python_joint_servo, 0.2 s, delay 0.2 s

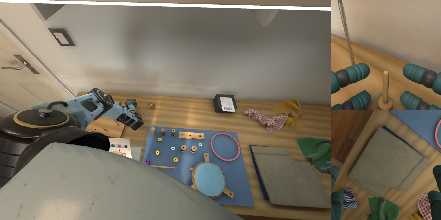R joints 85 94 -86 113 90 -88 -41, 378 -440 322, 0 0 -100, 50 87 1, 112, tips 19 -66 131, 19 66 131, -19 66 131, -19 -66 131. L joints 44 38 -123 57 1 -82 -111, 430 530 49, 49 85 -19, 87 -50 0, 33, tips 19 25 109, 19 -24 110, -19 -25 110, -19 24 109. Torso joints 844. Base. Head 29 57. Camera 114 33 750, 47 26 -84, 48 -88 0
right.servo_j([1.478, 1.646, -1.508, 1.974, 1.567, -1.534, -0.722])
right.gripper.move(0.112)
right.move_thumb(0.019, -0.066, 0.131)
right.move_index(0.019, 0.066, 0.131)
right.move_middle(-0.019, 0.066, 0.131)
right.move_ring(-0.019, -0.066, 0.131)
left.servo_j([0.774, 0.658, -2.138, 0.986, 0.022, -1.439, -1.938])
left.gripper.move(0.033)
left.move_thumb(0.019, 0.025, 0.109)
left.move_index(0.019, -0.024, 0.110)
left.move_middle(-0.019, -0.025, 0.110)
left.move_ring(-0.019, 0.024, 0.109)
torso.move(0.844)
base.move(0.000, 0.000, 0.000)
head.move(0.500, 1.000)

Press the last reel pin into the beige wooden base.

left.servo_j([0.891, 0.810, -2.138, 1.277, 0.004, -1.548, -1.994])
left.move_thumb(0.019, 0.025, 0.110)
left.move_middle(-0.019, -0.024, 0.110)
left.move_ring(-0.019, 0.024, 0.110)
head.move(0.499, 0.998)
